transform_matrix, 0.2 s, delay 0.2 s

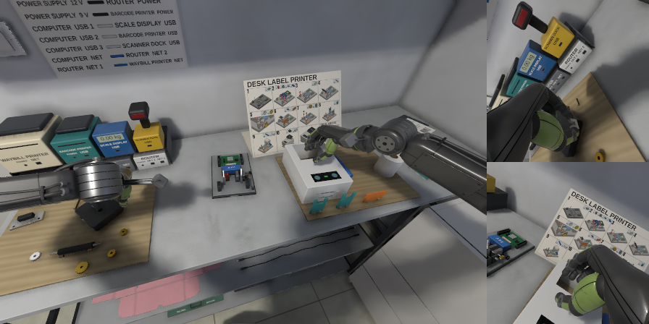R 576 -216 972, 16 31 -94, 91 32 27, 30, tips 15 24 124, 21 69 126, 4 69 125, -12 70 122, -28 72 109. L 440 333 921, -3 29 -96, -95 -30 -6, 6, tips 15 -30 124, 16 -58 126, 6 -45 63, -10 -42 56, -22 -42 51. Base. Head 0 44. Camera 105 1 1381, 72 0 -69, 0 -100 0
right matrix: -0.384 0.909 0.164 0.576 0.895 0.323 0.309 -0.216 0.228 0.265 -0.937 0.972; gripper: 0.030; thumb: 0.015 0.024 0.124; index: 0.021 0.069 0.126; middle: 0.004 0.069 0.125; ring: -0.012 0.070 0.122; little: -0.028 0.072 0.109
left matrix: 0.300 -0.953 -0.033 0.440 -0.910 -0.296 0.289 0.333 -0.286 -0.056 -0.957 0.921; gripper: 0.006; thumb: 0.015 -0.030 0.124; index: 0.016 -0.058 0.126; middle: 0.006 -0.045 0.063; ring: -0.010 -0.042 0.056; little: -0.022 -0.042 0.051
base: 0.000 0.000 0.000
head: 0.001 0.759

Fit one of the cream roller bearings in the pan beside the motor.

right matrix: -0.384 0.909 0.162 0.575 0.894 0.323 0.310 -0.216 0.229 0.264 -0.937 0.971; thumb: 0.015 0.024 0.125
left matrix: 0.267 -0.964 -0.007 0.472 -0.911 -0.255 0.324 0.237 -0.314 -0.081 -0.946 0.922; gripper: 0.000; thumb: 0.016 -0.043 0.121; index: 0.018 -0.045 0.121; ring: -0.011 -0.041 0.057; little: -0.021 -0.042 0.051
head: 0.003 0.759
